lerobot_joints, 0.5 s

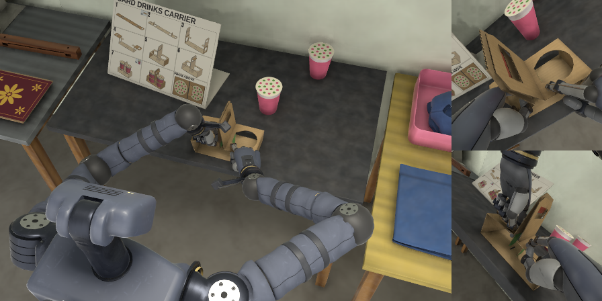R joints 91 42 -118 111 8 -37 100, 577 -75 843, 30 25 -92, 85 36 38, 0, tips 33 78 95, 28 110 121, 5 40 64, -10 37 59, -22 37 54. L joints 60 12 -52 84 37 -99 54, 590 28 861, -26 -6 -96, -96 -5 26, 0, tips 33 -78 94, 28 -109 121, 5 -40 64, -10 -38 59, -22 -38 54. Torso joints 620. Base. Camera -233 -377 2104, 55 23 -81, 33 -94 -4
{"right_j1.pos": 91.5, "right_j2.pos": 42.1, "right_j3.pos": -118.0, "right_j4.pos": 111.2, "right_j5.pos": 7.8, "right_j6.pos": -37.1, "right_j7.pos": 100.3, "right_grip.pos": 0, "right_thumb_x.pos": 32.8, "right_thumb_y.pos": 78.0, "right_thumb_z.pos": 94.5, "right_index_x.pos": 28.5, "right_index_y.pos": 110.2, "right_index_z.pos": 120.9, "right_middle_x.pos": 5.1, "right_middle_y.pos": 40.1, "right_middle_z.pos": 63.9, "right_ring_x.pos": -9.6, "right_ring_y.pos": 37.4, "right_ring_z.pos": 58.6, "right_little_x.pos": -22.1, "right_little_y.pos": 37.4, "right_little_z.pos": 54.3, "left_j1.pos": 59.6, "left_j2.pos": 11.7, "left_j3.pos": -52.4, "left_j4.pos": 84.0, "left_j5.pos": 36.9, "left_j6.pos": -98.6, "left_j7.pos": 54.0, "left_grip.pos": 0, "left_thumb_x.pos": 33.1, "left_thumb_y.pos": -78.1, "left_thumb_z.pos": 94.1, "left_index_x.pos": 28.5, "left_index_y.pos": -109.2, "left_index_z.pos": 121.4, "left_middle_x.pos": 5.1, "left_middle_y.pos": -40.3, "left_middle_z.pos": 64.4, "left_ring_x.pos": -10.0, "left_ring_y.pos": -37.8, "left_ring_z.pos": 58.9, "left_little_x.pos": -22.2, "left_little_y.pos": -37.8, "left_little_z.pos": 54.5, "t1.pos": 619.5, "forward.pos": 0.0, "left.pos": 0.0, "turn_left.pos": 0.0}

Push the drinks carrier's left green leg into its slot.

{"right_j1.pos": 91.8, "right_j2.pos": 41.8, "right_j3.pos": -118.5, "right_j4.pos": 111.0, "right_j5.pos": 8.6, "right_j6.pos": -36.9, "right_j7.pos": 99.9, "right_grip.pos": 0, "right_thumb_x.pos": 32.9, "right_thumb_y.pos": 78.2, "right_thumb_z.pos": 94.3, "right_index_x.pos": 28.0, "right_index_y.pos": 105.6, "right_index_z.pos": 122.4, "right_middle_x.pos": 5.1, "right_middle_y.pos": 40.1, "right_middle_z.pos": 63.8, "right_ring_x.pos": -9.8, "right_ring_y.pos": 37.4, "right_ring_z.pos": 59.3, "right_little_x.pos": -22.2, "right_little_y.pos": 37.7, "right_little_z.pos": 54.3, "left_j1.pos": 60.8, "left_j2.pos": 11.8, "left_j3.pos": -54.3, "left_j4.pos": 83.6, "left_j5.pos": 38.2, "left_j6.pos": -97.9, "left_j7.pos": 55.3, "left_grip.pos": 0, "left_thumb_x.pos": 33.0, "left_thumb_y.pos": -77.9, "left_thumb_z.pos": 94.8, "left_index_x.pos": 30.5, "left_index_y.pos": -110.2, "left_index_z.pos": 121.4, "left_middle_x.pos": 5.1, "left_middle_y.pos": -40.3, "left_middle_z.pos": 64.4, "left_ring_x.pos": -10.1, "left_ring_y.pos": -37.4, "left_ring_z.pos": 59.1, "left_little_x.pos": -22.0, "left_little_y.pos": -37.9, "left_little_z.pos": 54.5, "t1.pos": 618.9, "forward.pos": 0.0, "left.pos": 0.0, "turn_left.pos": 0.0}
